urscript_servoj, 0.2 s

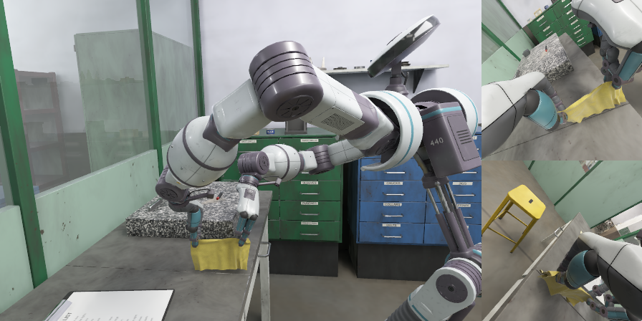R joints 91 -21 -88 88 78 -60 -44, 302 530 952, 18 25 -95, -80 61 1, 0, tips 21 48 154, 26 66 156, 9 56 79. L joints 65 116 -75 110 146 -37 -77, 387 647 951, -1 -1 -100, -79 62 0, 0, tips 22 -49 151, 25 -69 153, 9 -56 79. Torso joints 473. Camera -533 1104 1401, 80 -56 -19, -58 -81 -4
servoj([1.5805, -0.3632, -1.5285, 1.5435, 1.3671, -1.0434, -0.7652]) # right
rq_move(255) # right
set_thumb([0.021, 0.048, 0.154]) # right
set_index([0.026, 0.066, 0.156]) # right
set_middle([0.009, 0.056, 0.079]) # right
servoj([1.1360, 2.0279, -1.3117, 1.9138, 2.5455, -0.6473, -1.3510]) # left
rq_move(255) # left
set_thumb([0.022, -0.049, 0.151]) # left
set_index([0.025, -0.069, 0.153]) # left
set_middle([0.009, -0.056, 0.079]) # left
set_torso([0.473])

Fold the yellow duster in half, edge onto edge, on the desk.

servoj([1.5788, -0.3588, -1.5259, 1.5418, 1.3767, -1.0461, -0.7769]) # right
set_thumb([0.022, 0.061, 0.149]) # right
set_index([0.027, 0.051, 0.150]) # right
set_middle([0.009, 0.055, 0.079]) # right
servoj([1.1259, 2.0261, -1.3024, 1.9188, 2.5368, -0.6368, -1.3368]) # left
set_thumb([0.022, -0.054, 0.149]) # left
set_index([0.026, -0.063, 0.151]) # left
set_middle([0.009, -0.055, 0.079]) # left
